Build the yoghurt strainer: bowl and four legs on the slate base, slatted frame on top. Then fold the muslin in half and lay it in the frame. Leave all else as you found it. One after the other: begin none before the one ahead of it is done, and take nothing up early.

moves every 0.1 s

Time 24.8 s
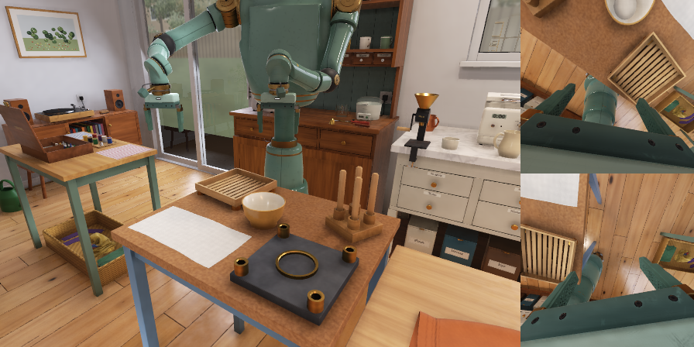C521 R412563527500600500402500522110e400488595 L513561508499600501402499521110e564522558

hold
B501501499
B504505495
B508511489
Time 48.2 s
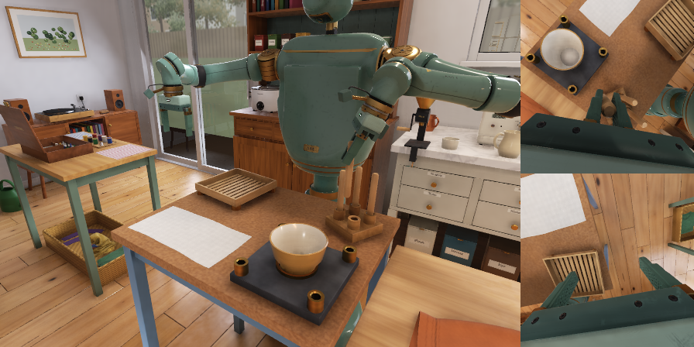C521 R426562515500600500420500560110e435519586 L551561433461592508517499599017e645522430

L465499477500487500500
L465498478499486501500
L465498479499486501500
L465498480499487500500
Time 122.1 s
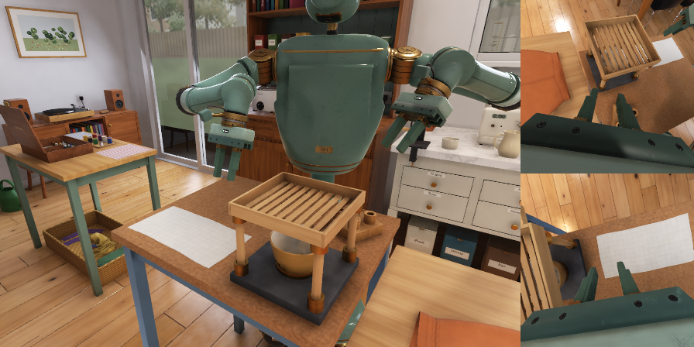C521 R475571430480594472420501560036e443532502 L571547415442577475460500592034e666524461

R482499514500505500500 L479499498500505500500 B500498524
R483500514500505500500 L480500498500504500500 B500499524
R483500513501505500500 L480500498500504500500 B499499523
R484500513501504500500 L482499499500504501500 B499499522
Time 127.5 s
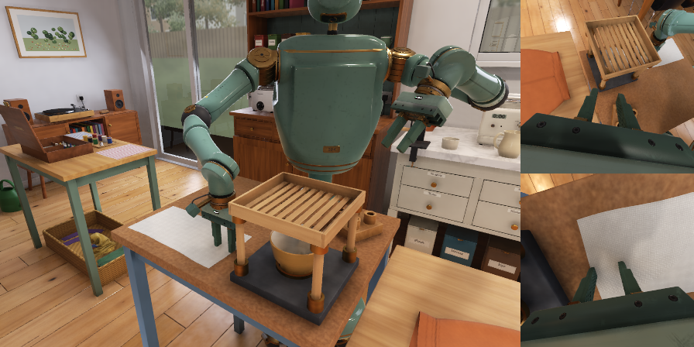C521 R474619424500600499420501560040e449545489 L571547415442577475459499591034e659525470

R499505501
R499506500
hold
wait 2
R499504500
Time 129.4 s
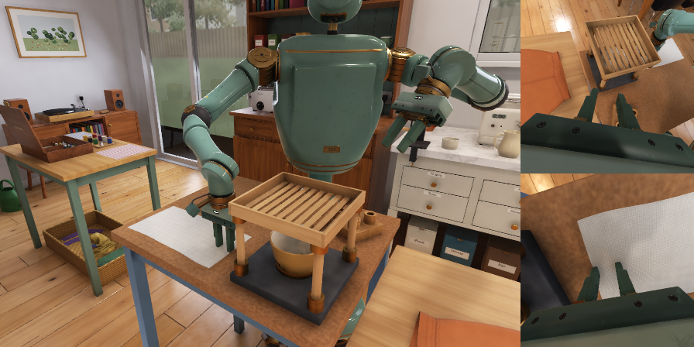C521 R474619424501600499420501560029e449545489 L571547415442577475459499591034e659525470

R500501500500500501497
hold
R499501501501499500497
hold
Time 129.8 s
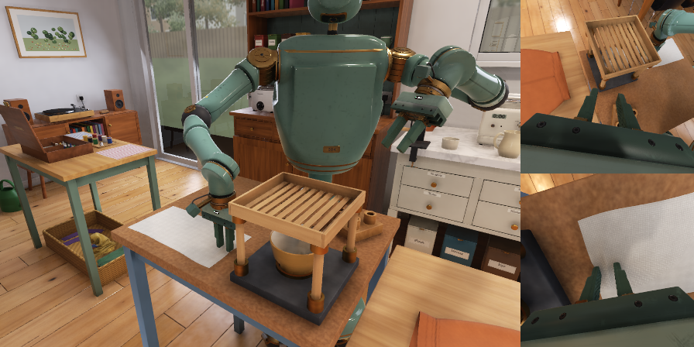C521 R474619424500600500419501559024e449546489 L571547414442577475459499591034e659525470

R499501501500500500497
hold
R499501501500500501497
hold
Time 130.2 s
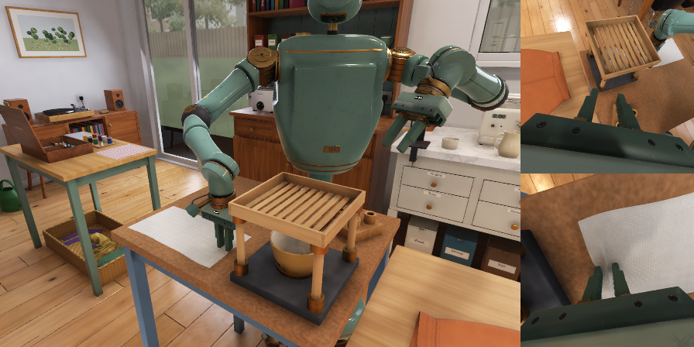C521 R474619424500600499420501559019e449545489 L571547415442577475459499591034e659525470

R500501501500500500497
hold
R499501501501500500497
hold
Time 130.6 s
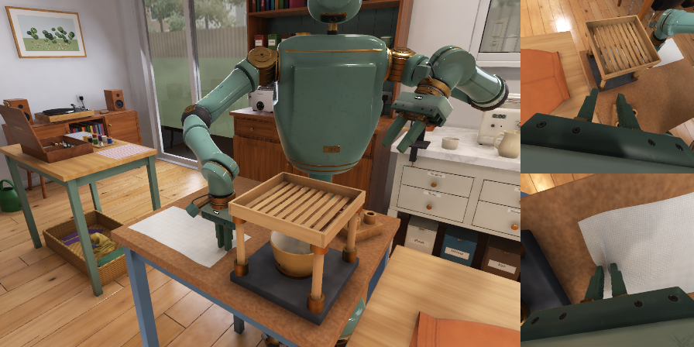C521 R474619424501600500420501559013e449546489 L571547415442577475459499591034e659525470

R499501501500500501497
hold
R499501501500500500497
hold
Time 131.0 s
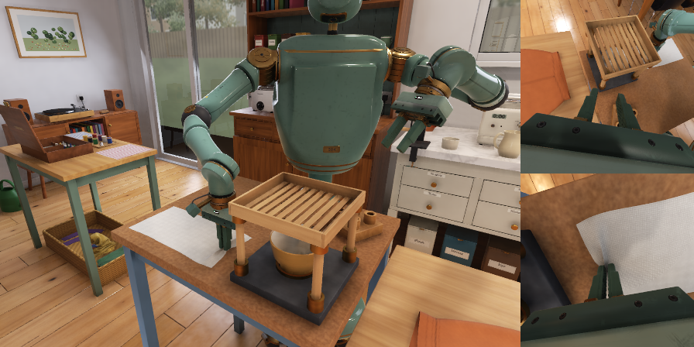C521 R474619424500600499420501560006e449546489 L571547414442577475459499591034e659525470

R499501501500500500497
hold
hold
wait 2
R500501500501500501507
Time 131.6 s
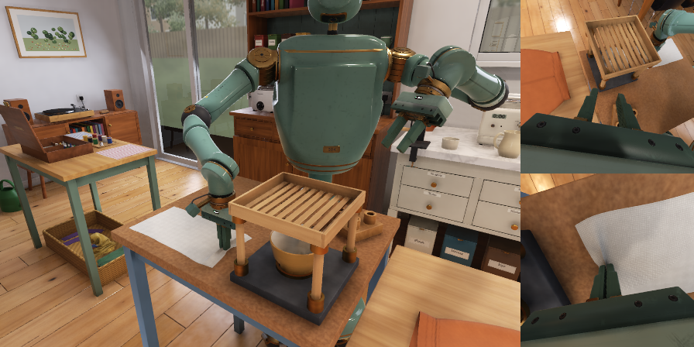C521 R474619424500600499420501560002e449545489 L571547415442577475459499591034e659525470

hold
R500501500500500500500
hold
hold
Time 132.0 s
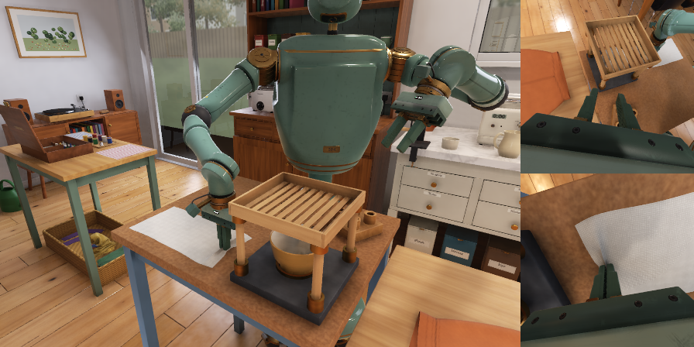C521 R474619424500600500420500560002e449546489 L571547415442577475459499591034e659525470

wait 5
R498499501500500500504
R497496501
R497493501
R497490502
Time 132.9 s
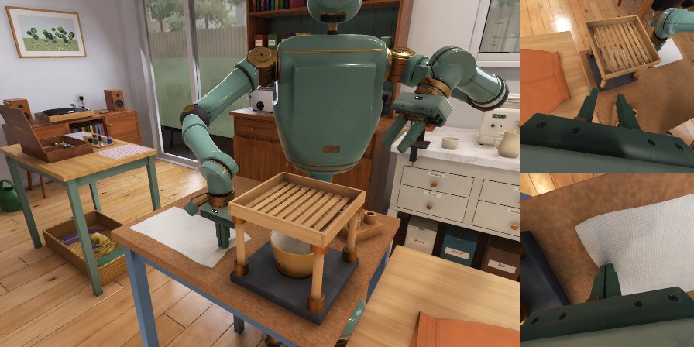C521 R474618424500600500420500560002e448545490 L571547414442577475459499591034e659525470

R496489504
R494488505
R493488506499500499500
R491487507
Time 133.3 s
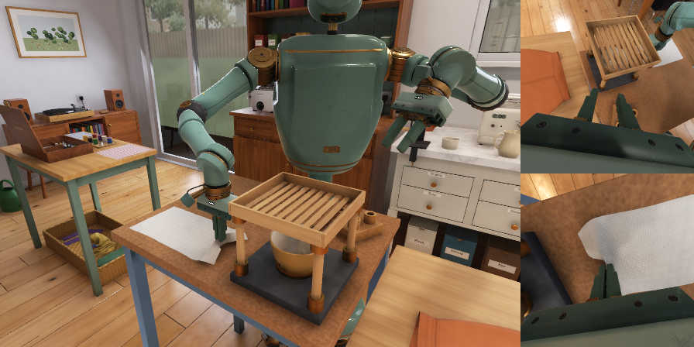C521 R471613426501600499420501560002e444542492 L571547414442577475459499591034e659525470

R490486507499500498500
R490485507
R490485508499500498500
R489484508499500498500
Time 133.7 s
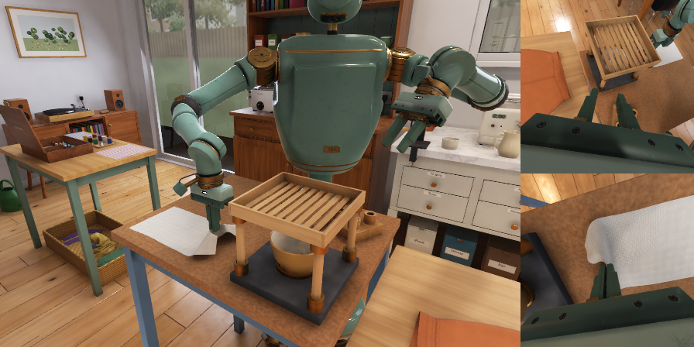C521 R467607429503600497420504560002e439538496 L571547414442577475459499591034e659525470

R488485508499500498500
R488486509499500498500
R489487510499500498500
R488486511499500497500
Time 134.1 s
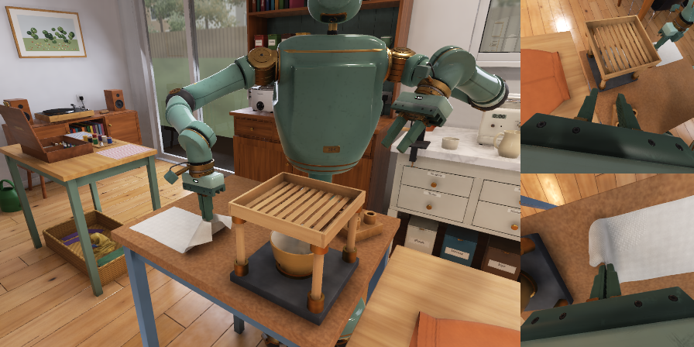C521 R462601433506600495420507559002e434534502 L571547414442577475459499591034e659525470

R488485510498500496500
R487485508497500496500
R487487508497500496500
R487488509498500497500
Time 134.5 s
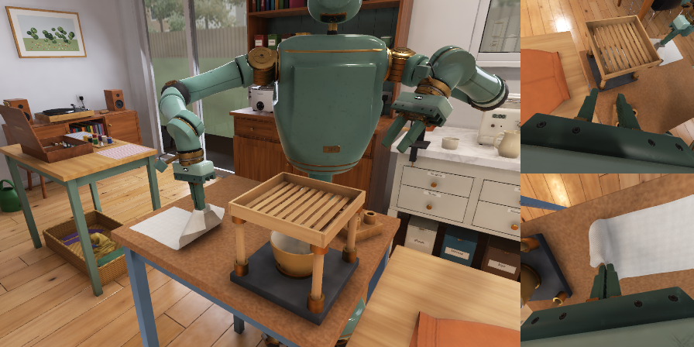C521 R457596436510599492420513559002e429528509 L571547414442577475459499591034e659525470

R487489510498500497500
R487489509498500496500
R488490508498500496500
R490490508498500497500
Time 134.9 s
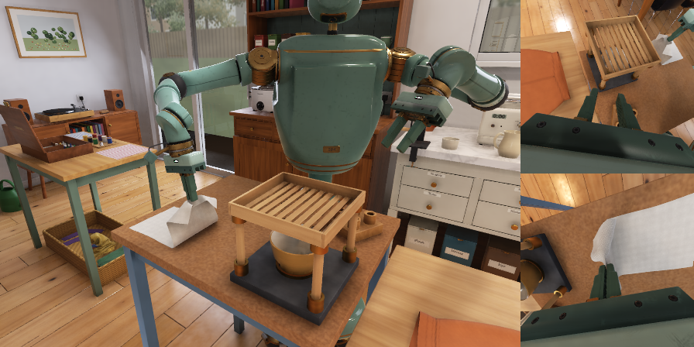C521 R451591440516598488421520559002e426522515 L571547415442577475459499591034e659525470

R491491507498500498500
R491491506499500498500
R493493506499500498500
R495495505499500498500
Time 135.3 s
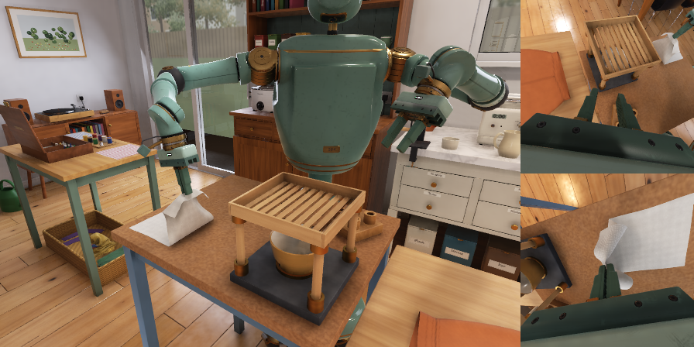C521 R448587443519597486422523558002e424518519 L571547414442577475459499591034e659525470

R497497503
hold
hold
hold
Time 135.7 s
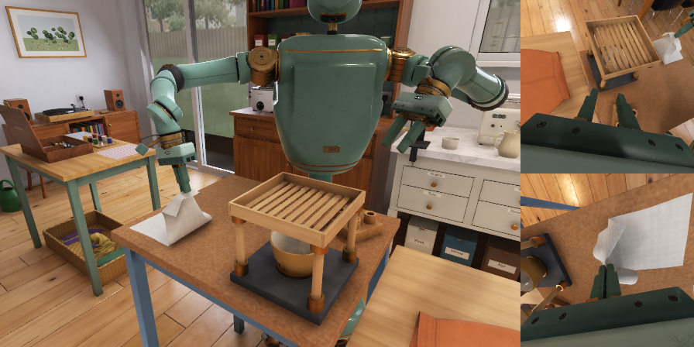C521 R447587443520597486422525558002e424516520 L571547414442577475459499591034e659525470

hold
hold
hold
hold
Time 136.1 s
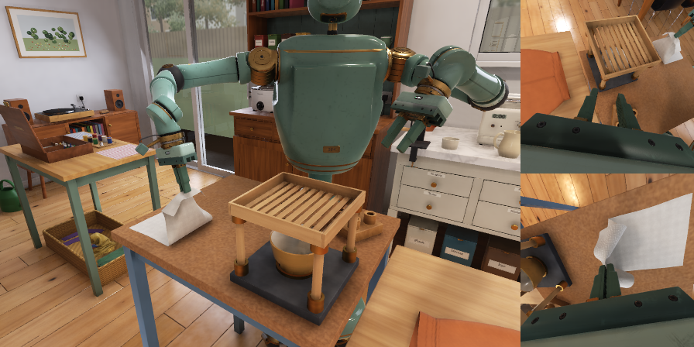C521 R447587443520597486422524558002e424516520 L571547414442577475459499591034e659525470

hold
hold
hold
hold
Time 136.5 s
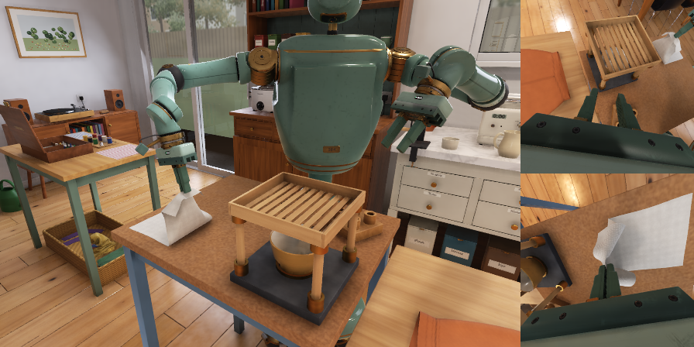C521 R447587443520597486422524558002e424517520 L571547414442577475459499591034e659525470

hold
hold
hold
hold
hold
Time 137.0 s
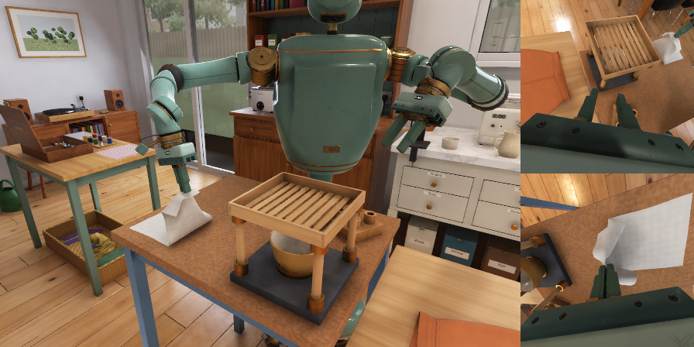C521 R447587443520597486422524558002e424517520 L571547414442577475459499591034e659525470

Re500503502
Re501509501
Re501511503
Re501511503
